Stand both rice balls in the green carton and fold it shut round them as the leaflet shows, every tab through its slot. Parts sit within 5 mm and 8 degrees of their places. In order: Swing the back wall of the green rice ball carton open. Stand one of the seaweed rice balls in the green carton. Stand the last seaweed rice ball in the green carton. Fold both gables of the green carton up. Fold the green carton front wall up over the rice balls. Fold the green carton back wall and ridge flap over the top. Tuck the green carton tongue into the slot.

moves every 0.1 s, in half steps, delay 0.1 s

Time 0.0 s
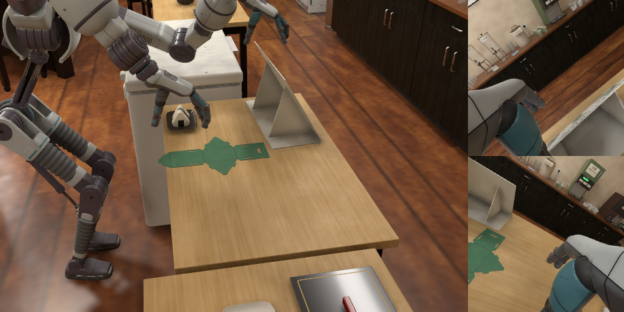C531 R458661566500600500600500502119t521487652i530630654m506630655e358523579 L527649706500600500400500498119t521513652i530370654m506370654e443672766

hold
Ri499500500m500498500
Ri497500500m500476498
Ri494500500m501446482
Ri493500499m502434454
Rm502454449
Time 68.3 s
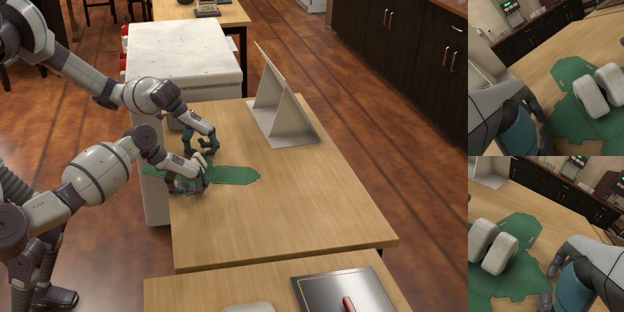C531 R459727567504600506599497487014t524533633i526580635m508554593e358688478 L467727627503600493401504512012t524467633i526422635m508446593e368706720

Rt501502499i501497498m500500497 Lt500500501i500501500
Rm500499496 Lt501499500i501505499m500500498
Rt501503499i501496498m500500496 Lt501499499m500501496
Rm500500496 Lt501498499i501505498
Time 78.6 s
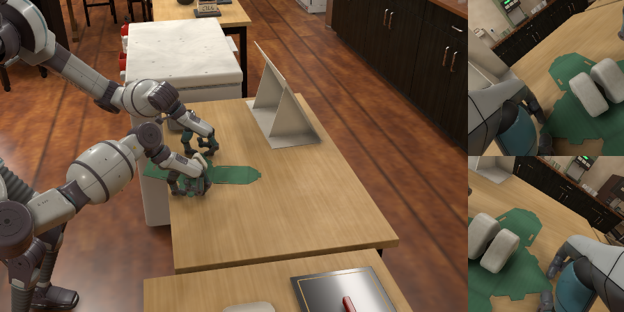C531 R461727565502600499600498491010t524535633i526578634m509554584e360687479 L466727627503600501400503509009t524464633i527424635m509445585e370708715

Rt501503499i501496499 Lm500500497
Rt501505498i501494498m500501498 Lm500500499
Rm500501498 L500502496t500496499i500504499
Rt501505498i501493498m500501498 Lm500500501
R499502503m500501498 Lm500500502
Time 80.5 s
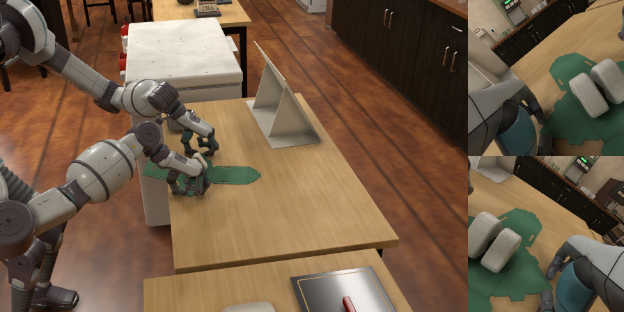C531 R461727565504600496600496491009t524536633i527577635m509555584e361687479 L466727626503600501400503509008t523463633i526424635m509445584e370708715

hold
R500504504
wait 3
L498502496
R500502504 L498500496
R500498504 L500498496503500501500
R500496504 L500494496
R502490504498500501500 L500490496503500501500
R502484504 L499488494504500498500
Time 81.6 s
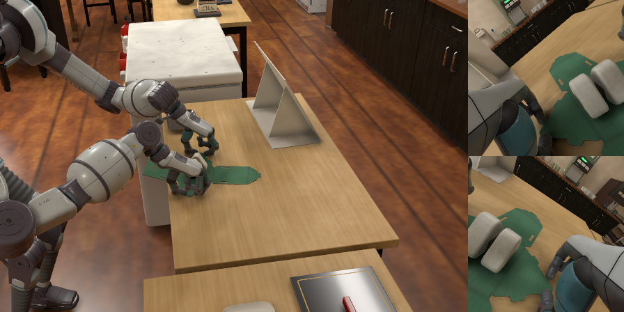C531 R461727565503600496600496491009t524536633i527576635m509555584e361687479 L466726626502600502400502509008t523463633i526424635m509445584e371708714

R501482506497500499500 L499484494504500500500
R499480507 L499482494504502500500
R500478509 L501478493
R501478511 L501478493
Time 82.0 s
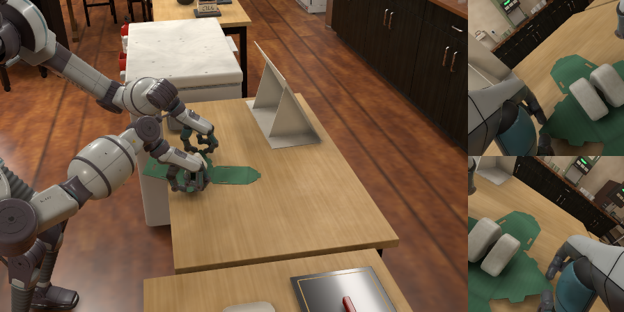C531 R461723566504600494599496491009t523536633i527576635m509555584e363686480 L466723626503600505400503509008t523463633i526424635m509445584e373707713

R502478512 L500478491
R503476514504500500500 L499478489496500502500
R502474517509498500500e506492499 L500476487492500502500
R502476517513498500500e503494496 L501476484488500502500
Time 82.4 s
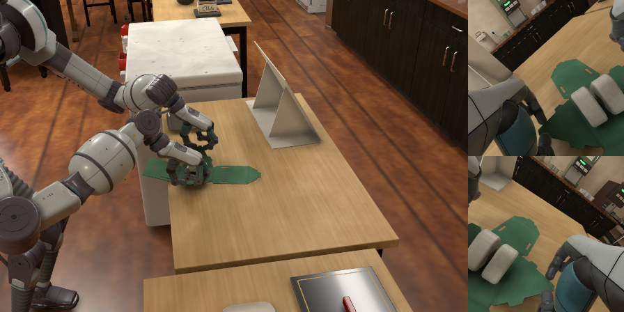C531 R462718568504600496600496491009t523536633i527576635m509555584e365685481 L466718624502600503400502509008t523463633i526424635m509445584e375706712

R503478519515500499500e499500498 L499478480485500501500e501500497
R501480520515500499500 L497480477485500501500
R503482523517500498500 L499482476483500502500
R503486523519500497500t501503499i500496499m500500501 L498486474482500500500
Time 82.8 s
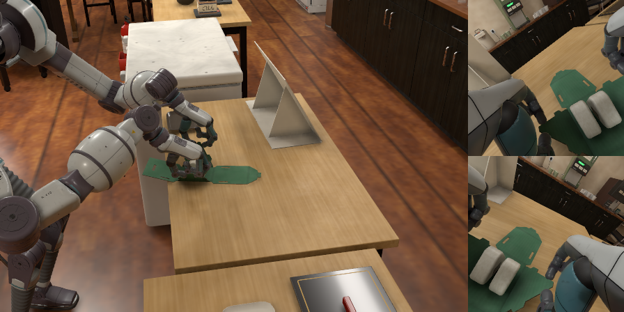C531 R462714572504600506600496491009t524536633i527576635m509555584e365685481 L466714620502600494400502509007t523463633i526425635m509445584e375707711

R503488523520500499500 L498490474480500501500
R503490523520500499500t501504499 L500492473480500501500t502497499
R503494523519500497500t501505499i501496498m500500498 L499496476481500503500t502496499i501504498m500500499
R500496522517500498500t500502500i500498499m500500497 L498496479483500502500i501504499m500500498
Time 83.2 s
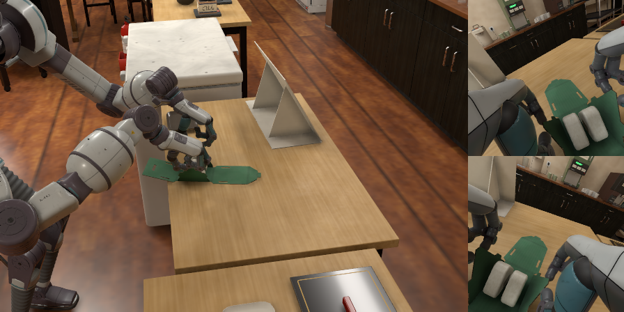C531 R462711579506598521599496490004t524540632i527573634m509555584e362688482 L466711613500598478400502508003t524460632i527427634m509445584e373710708

R500498518512500498500t500501500i500498500m500500498 L498496483488500499500t500497500m500500497
R501500511508500498500t500501500 L499498489493500499500t500500501i500501501
R501500506504500500500m500500501 L499500494496500500500t500499501i500501501
Rt500502500i500498500 Lt500499500i500502500
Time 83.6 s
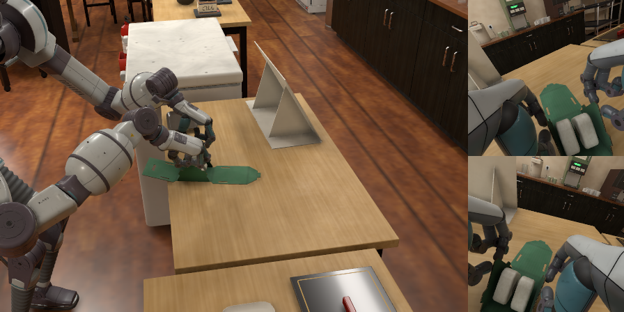C531 R463711581506596528599496490002t524541632i527571634m509555582e361690482 L465711610500596472400503508000t525458632i528429634m509445581e372711707

Lt500498500m500500501
Ri500498500 L498502501i500502500
Rt500502500i500498500 Lt500498500i500502500
R498502496498500501500t500499503i500501503m500500501 L498500505502500499500t500501503i500499503m500500501
R494502489496500500500t499489513i497513512m500499504 L496500513504500498500t499515513i497484513m500501504
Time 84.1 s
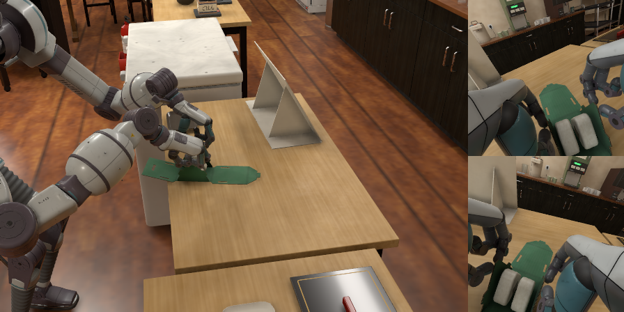C531 R463710582506596528599497490000t524543632i527570635m509555583e361690482 L465711610500596472400503508000t525456632i527432634m509445582e371712707

R495502482494500501500t501476518i495529518m500500508 L497502520505498497500t500532519i495467518m500500508
R496504475494500501500t500472516i495531515m500501508e495486482 L499504525506498499500t500533515i495465514m500499508
R499510471t495478508m500500506 L503508528t498525507m500499506
R498514470500498500500t498489503i499508501m500500503 L504512529500500500500t499511502i499487502m500500503
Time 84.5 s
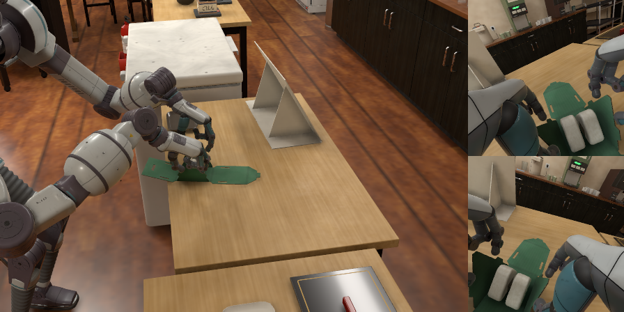C531 R462711577506597524599497490041t524516652i522601654m509555591e360687479 L465712615502597475400504507048t525489652i522396654m509445591e370711710

R493516470508500498500t498496501 L506510529493506499500t497505501
R485512472520502494500t501500500 L510502524487516500500t498502500
R474516471528502492500t500501500 L520504521482524500500
R466526466530502493500 L532516522478526498500
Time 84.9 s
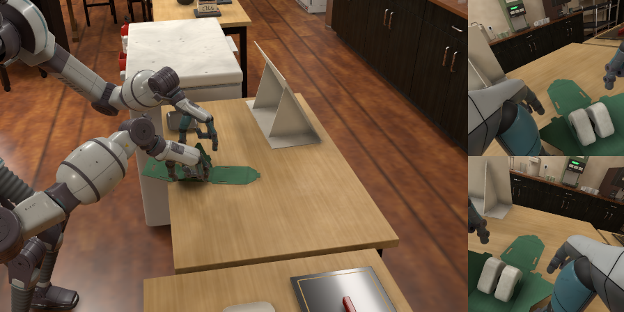C531 R460714571508594533599495489049t522510653i521605654m509554593e349689472 L466713620500595470401504515060t521497653i521387655m509446593e366709717

R462530470533502494500 L539522514475528495500
R459522485534500496500 L541512501473528496500
R461506502531500495500e433504476 L536496486477528494500
R470488511529502494500e450504485 L524482476483530493500
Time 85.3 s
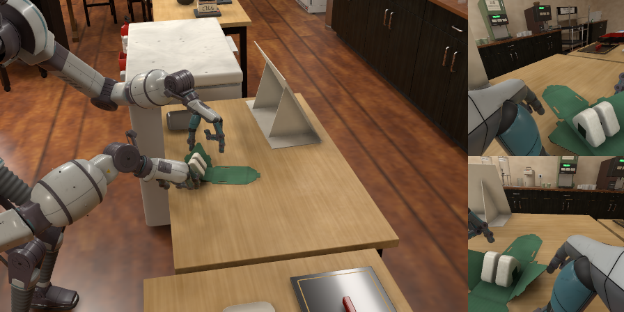C531 R453718568511585551599495488049t522511653i521605654m509554593e335691466 L473716622495590456406510532060t521497653i521387655m509446593e365707721

R481480516520502494500e471508497 L511478469490532494500
R492478520 L503476467497534495500
R499482525497500499500 L499480462504534495500
R503482528488502499500 L496482462507534496500
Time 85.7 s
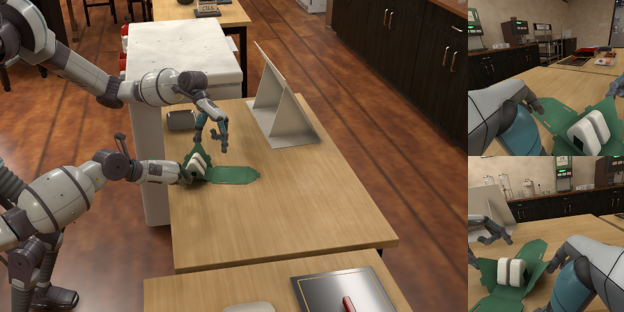C531 R448715571514577562599493486049t522511653i521605654m509554593e328692465 L476712616488587452416517552060t521497653i521387655m509446593e372704718

R501486529484502499500 L493486461510536497500
R501488529482502500500 L492488459511536499500
R500488530482500500500 L492492459512534501500
R500490530482500500500 L492498459512532505500
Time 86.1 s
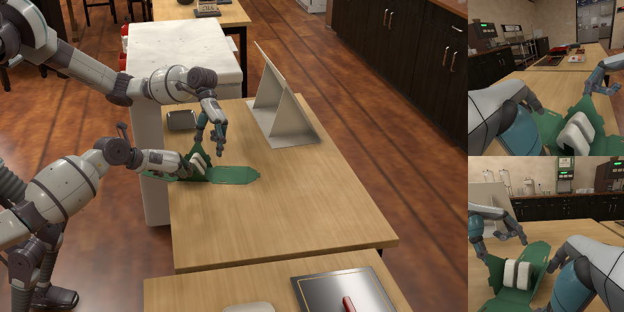C531 R449712577515583554599491485049t522511653i521605654m509554593e335695470 L474709608479590462433514573060t521497653i521387655m509446593e384699713

R500494531480502501500 L491502462513532507500
R501496533480502501500 L491502462512532510500
R500498527482500500500 L492502471509530509500t501499500
R499498516487498500500e531494513 L492504480506528508500
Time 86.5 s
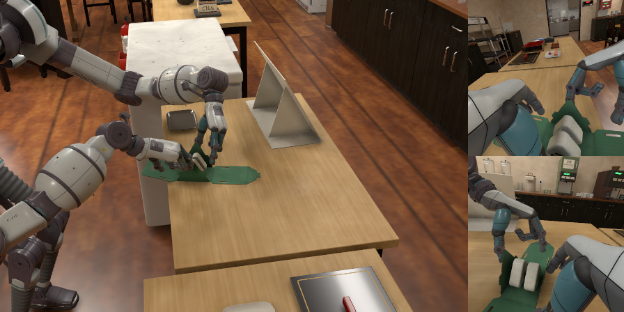C531 R449710583516590541598489486049t522511653i521605654m509554593e345697478 L471709599465591479455504589061t521497653i521387655m509446593e397693701

R498500505492500502500 L494504488505528509500
R499500503496500502500 L497504490502528512500
Ri501500501 L498504492500528513500
L496502493500526513500
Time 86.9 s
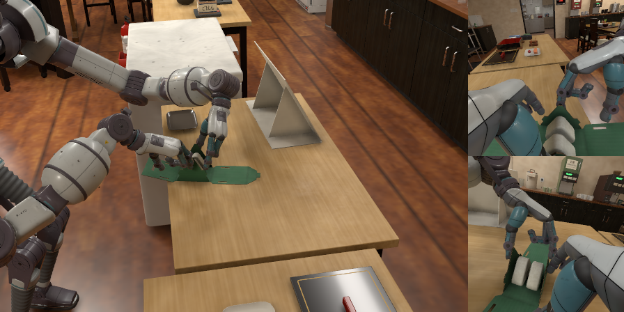C531 R448710584515592536598489487049t522511653i521605654m509554593e348696479 L470710597455589489474499597060t522497653i521387655m509446593e404689692

L495502494499526512500
L494502497499526512500
L495502496499524512500
L498500496497520511500
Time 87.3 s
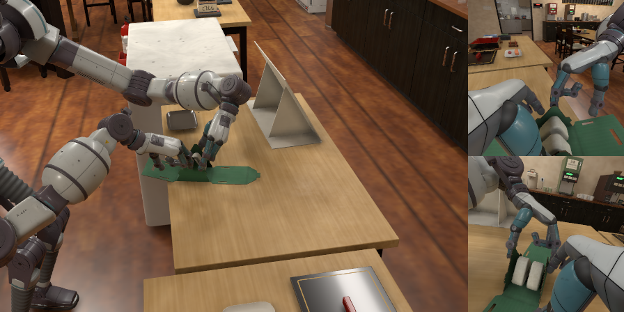C531 R448711585515592536598489487049t522511653i522606655m509554593e348696479 L468710596446584498493499600060t522497653i521387655m509446593e409686684

L499502498498516510500
Ri500500499 L499500498t499499501
L499500498501504502500
R500500500i499500500
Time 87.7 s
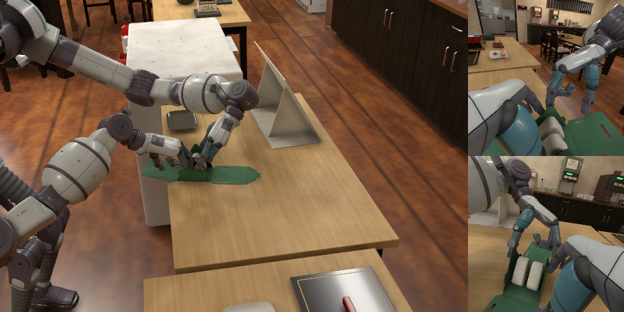C531 R448711584515592536599489487049t522511653i522605655m509554593e348696479 L468710596442581502503500600060t522497654i521387655m509446593e411684680

Ri499500500 Lt500498500
hold
hold
hold
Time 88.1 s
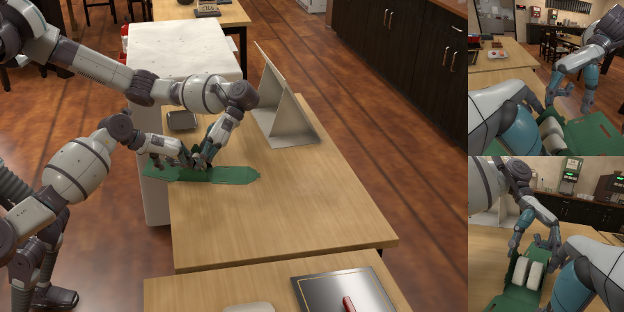C531 R448711584515592536599489487049t522511653i521605655m509554593e348696478 L468710596442581502504500600059t521496654i521387655m509446593e411684680

R485498492 Lt500500499
R468496483
R454496485495502498500
R447496498490502498500t500501500i501498499 Lt500499500
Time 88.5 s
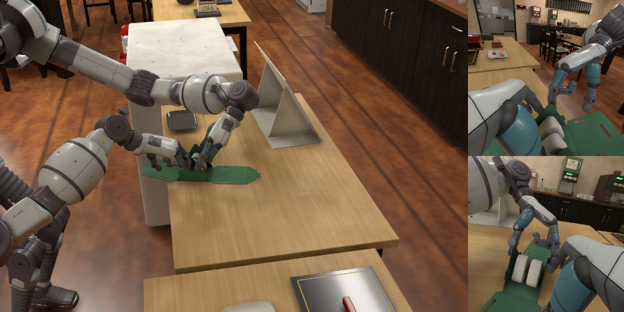C531 R444710582515592535598489487049t522511653i521606654m509554593e343696475 L468710596442581502503500600060t521496653i521387655m509446593e411684680

R446500526479504499500t500503496i501494493 Lm500500499
R448504547470508498500t501508490i502492488e543524552 Lt500498501
R446506562464510496500t502510483i502491484e561530574
R446508562462510497500t502508484i501497492e563532587 L498500501500502500500m500500499
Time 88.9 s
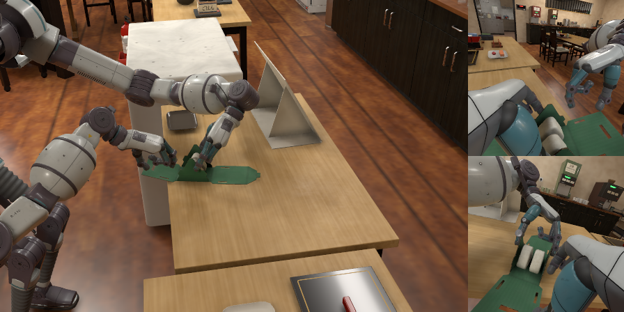C531 R433710587519596520597484485038t522518647i523597644m509554593e349701484 L468710596442581502503500600059t521496653i521387655m509446592e411684680

R453510553467508497500i501497493e557528583 L497500499499504498500i500501500
R466514543472508499500t501502496i501498497e546520571 L499500498499506498500
R481526528482504500500t500502499e523514544 L499500498
R495536516491502500500t500501500e503510519 L499498498501504497500m500500499
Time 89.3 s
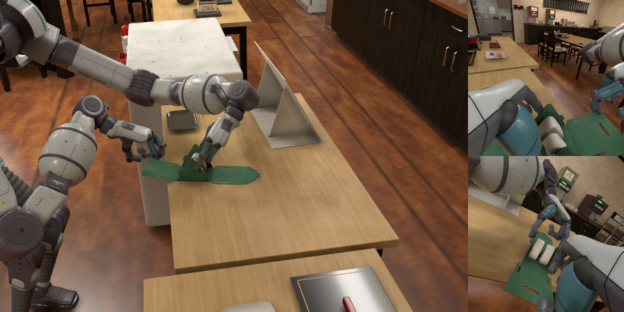C531 R424712596522598499596478483029t524524634i524592636m509554593e356705496 L467710596442582504506500600059t521495654i521387655m509446591e412684679

R498540505 L500500500501504497500
R501534502 L500498500
R501522502
R501508502
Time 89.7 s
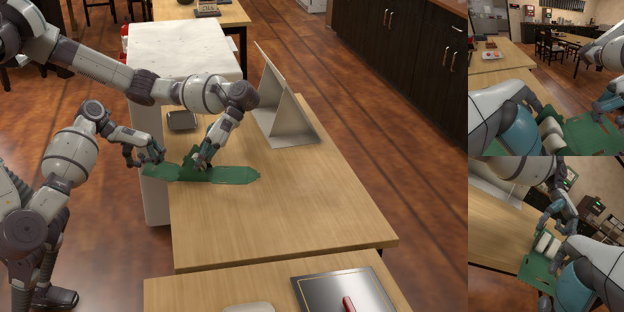C531 R424721597522597495596477483028t524525634i525592635m509554593e355707498 L467710596443582505509500600059t521495654i521387655m509445590e412683679

R500500500
hold
R500502500 Lt501499500
R502512504
R507520505 L499500498
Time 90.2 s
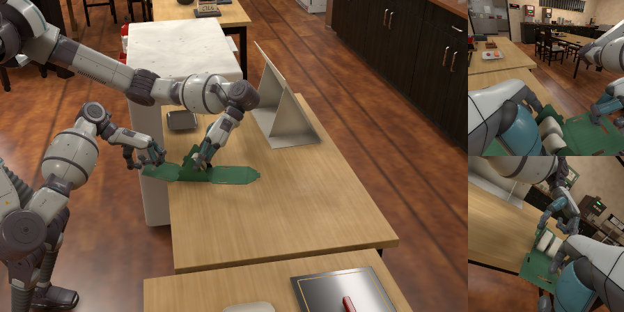C531 R424721598522597495596477483028t524525634i525592635m509554593e354707498 L467710596443582505509500600058t521495654i521387655m509446590e412683679

R517518502
R525508501e509494500
R529502499e512492498
R526500498e510494497
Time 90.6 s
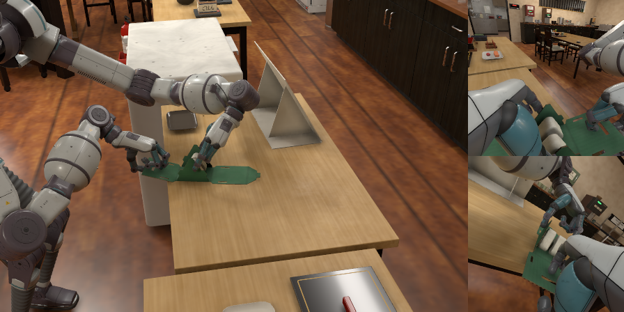C531 R428724598522597495596477483028t524525634i525592635m509554593e356707499 L467710596443582505509500600058t522495654i521387655m509446590e412683679

R517494498501496502500e508492494
R509486500502490504500e509486486
R505480502501480506500
R508476503502472508500
